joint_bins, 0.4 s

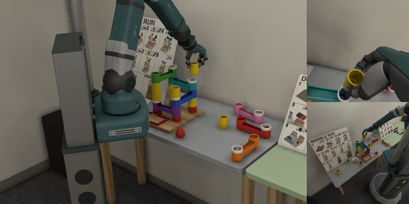R joints -44 15 122 1 32, 426 391 256, -11 34 -93, 95 32 1, 35, tips 15 21 124, 21 71 125, 4 72 125. Torso joints 605. Base. Camera -5 -1346 855, 12 91 -40, 99 -16 -6

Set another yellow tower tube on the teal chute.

127 132 133 121 127 54 128 128 128 128 128 128 128 128 128 128 128 128 128
